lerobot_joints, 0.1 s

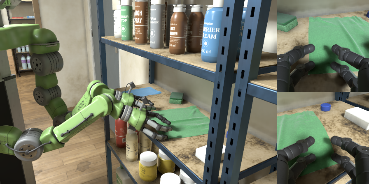R joints -28 1 55 67 148 68 -97, 690 73 27, 88 25 -40, 28 -96 0, 28, tips 18 -22 146, 18 22 147, -18 24 146, -18 -22 146. L joints -11 -10 36 114 119 95 -96, 586 233 27, 84 37 -40, 41 -91 0, 29, tips 18 23 146, 18 -23 146, -18 -23 146, -18 23 146. Torso joints 474. Camera 818 -678 452, -28 90 -34, 95 30 0
{"right_j1.pos": -28.1, "right_j2.pos": 1.4, "right_j3.pos": 55.3, "right_j4.pos": 66.5, "right_j5.pos": 148.2, "right_j6.pos": 67.8, "right_j7.pos": -96.7, "right_grip.pos": 22, "right_thumb_x.pos": 18.4, "right_thumb_y.pos": -22.0, "right_thumb_z.pos": 146.5, "right_index_x.pos": 18.4, "right_index_y.pos": 22.3, "right_index_z.pos": 146.5, "right_middle_x.pos": -18.4, "right_middle_y.pos": 23.6, "right_middle_z.pos": 146.3, "right_ring_x.pos": -18.4, "right_ring_y.pos": -22.5, "right_ring_z.pos": 146.0, "left_j1.pos": -11.2, "left_j2.pos": -10.3, "left_j3.pos": 36.1, "left_j4.pos": 113.8, "left_j5.pos": 118.7, "left_j6.pos": 95.2, "left_j7.pos": -96.3, "left_grip.pos": 23, "left_thumb_x.pos": 18.4, "left_thumb_y.pos": 22.9, "left_thumb_z.pos": 146.3, "left_index_x.pos": 18.4, "left_index_y.pos": -22.5, "left_index_z.pos": 146.1, "left_middle_x.pos": -18.4, "left_middle_y.pos": -23.1, "left_middle_z.pos": 146.5, "left_ring_x.pos": -18.4, "left_ring_y.pos": 23.1, "left_ring_z.pos": 146.0, "t1.pos": 474.3}

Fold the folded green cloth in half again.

{"right_j1.pos": -28.7, "right_j2.pos": 1.8, "right_j3.pos": 54.9, "right_j4.pos": 66.0, "right_j5.pos": 147.7, "right_j6.pos": 67.8, "right_j7.pos": -96.0, "right_grip.pos": 16, "right_thumb_x.pos": 18.4, "right_thumb_y.pos": -17.0, "right_thumb_z.pos": 146.5, "right_index_x.pos": 18.4, "right_index_y.pos": 17.3, "right_index_z.pos": 146.5, "right_middle_x.pos": -18.4, "right_middle_y.pos": 19.6, "right_middle_z.pos": 146.3, "right_ring_x.pos": -18.4, "right_ring_y.pos": -18.5, "right_ring_z.pos": 146.0, "left_j1.pos": -11.9, "left_j2.pos": -9.8, "left_j3.pos": 36.0, "left_j4.pos": 113.0, "left_j5.pos": 118.1, "left_j6.pos": 95.5, "left_j7.pos": -95.8, "left_grip.pos": 18, "left_thumb_x.pos": 18.4, "left_thumb_y.pos": 18.9, "left_thumb_z.pos": 146.3, "left_index_x.pos": 18.4, "left_index_y.pos": -18.5, "left_index_z.pos": 146.1, "left_middle_x.pos": -18.4, "left_middle_y.pos": -18.1, "left_middle_z.pos": 146.5, "left_ring_x.pos": -18.4, "left_ring_y.pos": 19.1, "left_ring_z.pos": 146.0, "t1.pos": 473.9}
